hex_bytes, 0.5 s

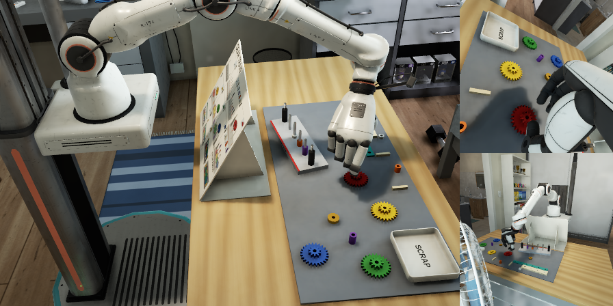R 282 786 893, 0 100 0, -39 0 -92, 22, tips 24 36 155, 24 97 156, 9 62 106, -14 57 94, -31 55 84. Base. Camera 842, -5 63 78, 100 7 0

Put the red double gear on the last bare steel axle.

7F980C9D6800800800D82800800800800800800800800800800800800800800800800800800
